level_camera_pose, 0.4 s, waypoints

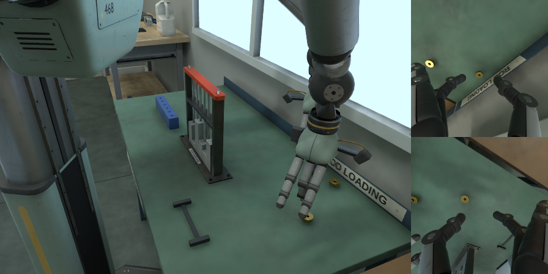R 227 424 519, 0 100 0, -61 0 -79, 52, tips 0 -36 145, 23 101 131, 0 33 146, -23 103 129. L 312 427 740, 8 100 -5, 51 0 86, 52, tips 0 36 144, 23 -99 132, 0 -33 147, -23 -98 133. Base. Camera 570, 0 49 87, 100 1 0
R557606380500600500439500421052t500500500i500500500m500500500r500500500 L578607435508600495551500586052t500500500i500500500m500500500r500500500 B500500500

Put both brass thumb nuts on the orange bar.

R561623386500600500475500403052i500502498 L591625428514599499506500600053i500495496r500496496
